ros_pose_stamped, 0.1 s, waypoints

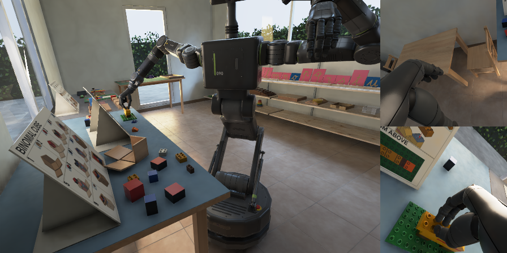R 82 -742 821, 2 -1 -100, 79 -62 2, 3, tips 16 37 124, 23 55 124, 6 55 123, -10 40 60, -21 40 55. L 375 344 1126, 0 0 -100, -100 0 0, 96, tips 15 12 123, 21 -106 124, 4 -106 125, -13 -107 122, -28 -104 102. Base. Camera 1079 309 1146, -82 -45 -34, -46 89 -6
right_pose: {position: {x: 0.0821, y: -0.7417, z: 0.8208}, orientation: {x: 0.899, y: 0.438, z: 0.006, w: 0.009}}
right_gripper: {position: 0.0030}
right_thumb: {thumb_x: 0.0164, thumb_y: 0.0368, thumb_z: 0.1238}
right_index: {index_x: 0.0227, index_y: 0.0548, index_z: 0.1237}
right_middle: {middle_x: 0.0059, middle_y: 0.0548, middle_z: 0.1233}
right_ring: {ring_x: -0.0097, ring_y: 0.0402, ring_z: 0.0604}
right_little: {little_x: -0.0209, little_y: 0.0405, little_z: 0.0548}
left_pose: {position: {x: 0.3751, y: 0.3440, z: 1.1265}, orientation: {x: -0.708, y: 0.707, z: -0.002, w: 0.001}}
left_gripper: {position: 0.0960}
left_thumb: {thumb_x: 0.0150, thumb_y: 0.0120, thumb_z: 0.1231}
left_index: {index_x: 0.0211, index_y: -0.1057, index_z: 0.1242}
left_middle: {middle_x: 0.0040, middle_y: -0.1062, middle_z: 0.1253}
left_ring: {ring_x: -0.0125, ring_y: -0.1069, ring_z: 0.1215}
left_little: {little_x: -0.0281, little_y: -0.1044, little_z: 0.1022}
base: {forward: 0.0000, left: 0.0000, turn_left: 0.000}

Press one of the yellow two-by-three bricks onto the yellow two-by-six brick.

right_pose: {position: {x: 0.0834, y: -0.7446, z: 0.8199}, orientation: {x: 0.899, y: 0.437, z: 0.005, w: 0.011}}
right_gripper: {position: 0.0000}
right_thumb: {thumb_x: 0.0158, thumb_y: 0.0438, thumb_z: 0.1213}
right_index: {index_x: 0.0226, index_y: 0.0538, index_z: 0.1240}
right_middle: {middle_x: 0.0062, middle_y: 0.0546, middle_z: 0.1233}
right_ring: {ring_x: -0.0097, ring_y: 0.0412, ring_z: 0.0574}
right_little: {little_x: -0.0214, little_y: 0.0418, little_z: 0.0515}
left_pose: {position: {x: 0.3749, y: 0.3397, z: 1.1290}, orientation: {x: -0.707, y: 0.707, z: 0.000, w: 0.000}}
base: {forward: 0.0001, left: -0.0001, turn_left: 0.000}
